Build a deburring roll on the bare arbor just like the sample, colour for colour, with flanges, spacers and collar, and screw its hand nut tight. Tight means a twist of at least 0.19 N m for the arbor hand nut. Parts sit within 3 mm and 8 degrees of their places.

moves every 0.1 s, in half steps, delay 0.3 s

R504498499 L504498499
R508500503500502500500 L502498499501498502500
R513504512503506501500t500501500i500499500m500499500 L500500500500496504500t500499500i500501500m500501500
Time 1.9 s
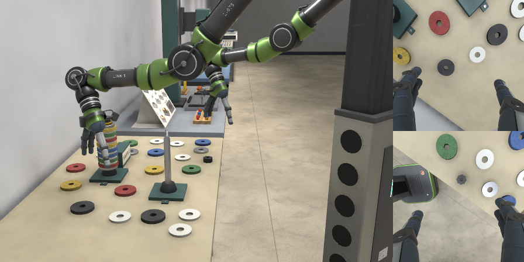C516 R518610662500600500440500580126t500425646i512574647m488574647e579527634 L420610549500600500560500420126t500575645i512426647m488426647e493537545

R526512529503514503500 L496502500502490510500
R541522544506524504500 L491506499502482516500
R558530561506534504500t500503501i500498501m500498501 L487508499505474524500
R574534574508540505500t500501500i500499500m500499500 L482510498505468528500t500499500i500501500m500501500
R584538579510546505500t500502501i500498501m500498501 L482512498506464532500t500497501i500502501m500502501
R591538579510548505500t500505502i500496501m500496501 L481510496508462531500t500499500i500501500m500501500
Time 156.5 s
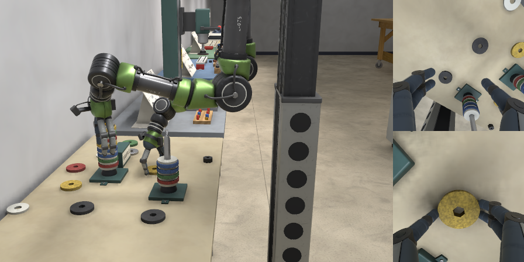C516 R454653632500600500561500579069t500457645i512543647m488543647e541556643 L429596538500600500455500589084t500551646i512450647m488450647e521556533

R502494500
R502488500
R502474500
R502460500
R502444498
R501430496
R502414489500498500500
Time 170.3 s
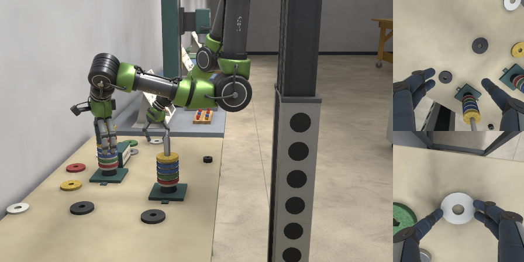C516 R447651723500600500599500512054t500464645i512534647m488535646e512551668 L429596538500600500455500589084t500551646i512450647m488450647e521556533

Rt500509498i500492499m500492499
Rt500510498i500491499
Rt500511498m500491499
Ri500490499m500490499
R502498498t500512497i500489498
R502496498
R503494497
R503492497
R504488499
R502486500
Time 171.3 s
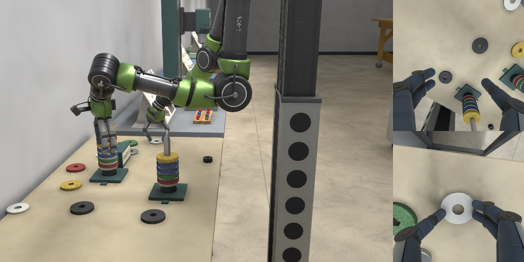C516 R447651723500600500599500512046t500469645i512532647m488532647e512551668 L429596538500600500455500589084t500551646i512450647m488450647e521556533

R502484500
R502486498
R500486500
hold
R502492500
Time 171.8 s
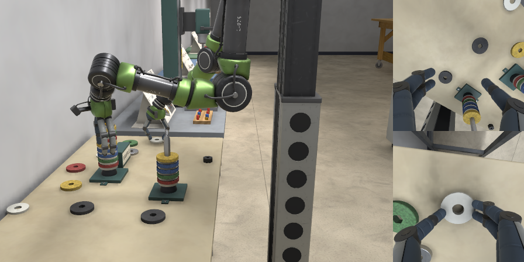C516 R447649723500600500599500512046t500469645i512532647m488532647e514551667 L429596538500600500455500589084t500551646i512450647m488450647e521556533

hold
hold
R502498498
hold
hold
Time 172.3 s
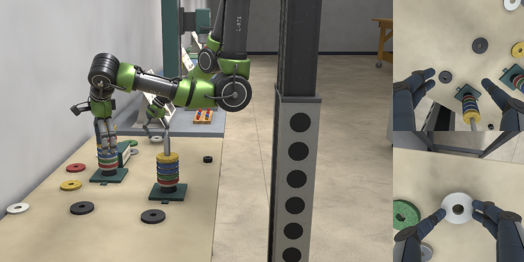C516 R447647723500600500599500512046t500469645i512532647m488532647e514552666 L429596538500600500455500589084t500551646i512450647m488450647e521556533

R502494500
R502488500
R502478498
R500466492500498500500
R496454482500496500500
R491446471500494500500
R487442452500492500500
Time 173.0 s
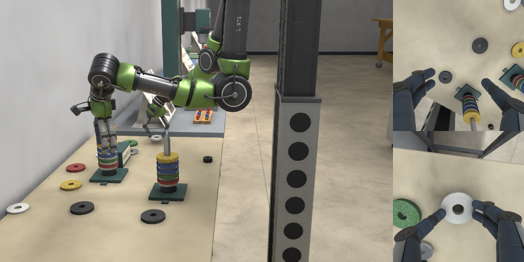C516 R447646723500600500599500512046t500469645i512532647m488532647e515552666 L429596538500600500455500589084t500551646i512450647m488450647e521556533

R483440436500488500500
R479442419500484500500
R476444411500482500500
R476446405500480500500
R478446404500480500500
